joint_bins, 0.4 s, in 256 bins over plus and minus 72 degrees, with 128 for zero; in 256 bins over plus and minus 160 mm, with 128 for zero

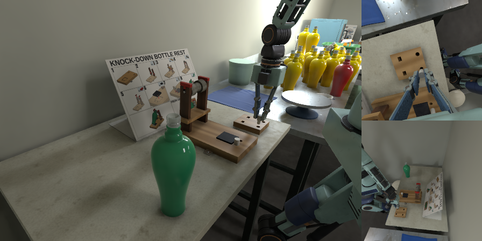R joints 58 26 3 129 -4 26 -116, 239 -302 78, 0 0 -100, -91 42 0, 17. Torso joints 355. Base. Camera 346 504 420, 22 -87 -45, -97 -26 2

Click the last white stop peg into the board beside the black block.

109 117 130 138 128 129 149 16 128 128 128 128
